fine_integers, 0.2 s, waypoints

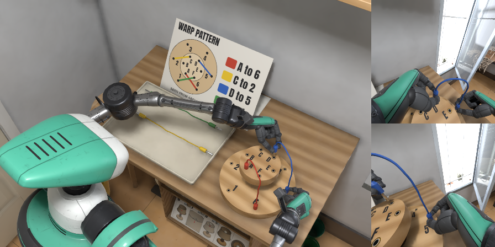R 593 -361 93, 35 67 -65, 89 -45 1, 2, tips 16 35 125, 16 59 126, 7 45 62, -10 43 56, -22 41 51. L 629 -258 207, -6 -62 -78, -99 14 -4, 3, tips 16 -34 124, 16 -58 126, 7 -45 62, -10 -43 55, -22 -42 51. Base. Camera -52 -639 1356, 38 45 -80, 72 -69 -5
59312,-36068,9293,-21469,-13226,-9883,188,1581,3496,12474,1632,5894,12610,667,4474,6244,-1004,4321,5556,-2174,4138,5085,62909,-25824,20719,16793,-19630,6349,270,1579,-3384,12436,1618,-5819,12592,668,-4487,6205,-987,-4345,5534,-2207,-4224,5072,0,0,0

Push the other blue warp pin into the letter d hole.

59301,-36083,8902,-21481,-13226,-9887,0,1690,4967,11985,1810,4519,12114,664,4479,6241,-1036,4266,5564,-2132,4136,5084,62982,-25988,20547,16836,-19620,6402,0,1782,-4741,12013,1779,-4462,12090,662,-4490,6199,-995,-4360,5496,-2171,-4229,5087,18,-3,0
